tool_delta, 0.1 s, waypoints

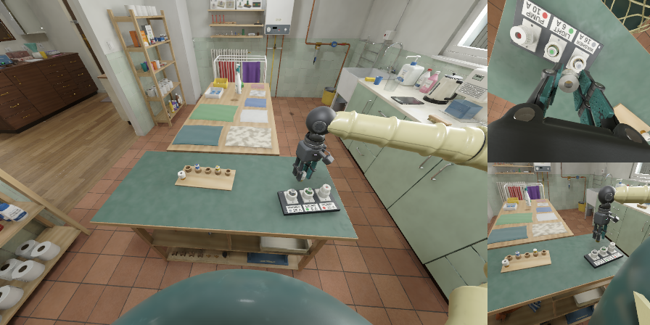R 236 476 453, -1 100 0, -97 -1 -26, 31. Camera 645, 0 68 73, 100 0 0

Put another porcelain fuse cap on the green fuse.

R520464520501500477499
